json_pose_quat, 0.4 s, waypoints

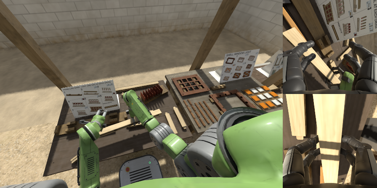R 431 -49 846, -26 -4 -96, -96 -10 26, 40, tips 18 -28 146, 18 28 146, -18 28 146, -18 -28 146. L 438 173 989, 64 1 -77, 70 -43 57, 82, tips 18 52 147, 18 -45 147, -18 -45 147, -18 45 147. Base. Head -14 53. Camera 105 -18 1626, 59 -15 -80, -24 -97 0
{"right": {"position": [0.431, -0.049, 0.846], "rotation": [0.102, 0.736, -0.663, -0.086], "gripper": 0.040, "thumb": [0.018, -0.028, 0.146], "index": [0.018, 0.028, 0.146], "middle": [-0.018, 0.028, 0.146], "ring": [-0.018, -0.028, 0.146]}, "left": {"position": [0.438, 0.173, 0.989], "rotation": [0.174, 0.796, 0.503, 0.289], "gripper": 0.082, "thumb": [0.018, 0.052, 0.147], "index": [0.018, -0.045, 0.147], "middle": [-0.018, -0.045, 0.147], "ring": [-0.018, 0.045, 0.147]}, "base": [0.000, 0.000, 0.000], "head": [-0.247, 0.919]}

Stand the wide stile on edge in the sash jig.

{"right": {"position": [0.489, -0.045, 0.874], "rotation": [0.158, 0.747, -0.632, -0.135], "gripper": 0.026, "thumb": [0.018, 0.005, 0.131], "index": [0.018, -0.017, 0.123], "middle": [-0.018, -0.017, 0.123], "ring": [-0.018, 0.017, 0.122]}, "left": {"position": [0.403, 0.079, 0.949], "rotation": [0.278, 0.661, 0.592, 0.369], "gripper": 0.059, "thumb": [0.018, 0.038, 0.147], "index": [0.018, -0.036, 0.147], "middle": [-0.018, -0.036, 0.147], "ring": [-0.018, 0.036, 0.147]}}
